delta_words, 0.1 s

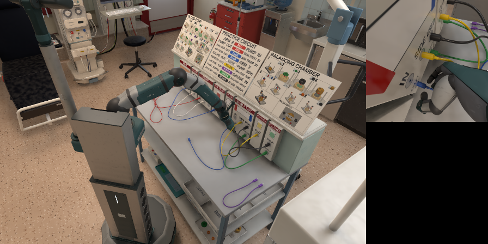R 315 1047 1226, 16 71 69, 43 58 -70, 16, tips 17 25 106, 17 69 108, 6 44 78. Base. Camera 1978, 0 64 77, 100 0 0

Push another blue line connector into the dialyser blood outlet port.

R left 39 up 29 near 11 tipnear 1 ccw 1 close 1t500499500i500500499m500500499 B500500500
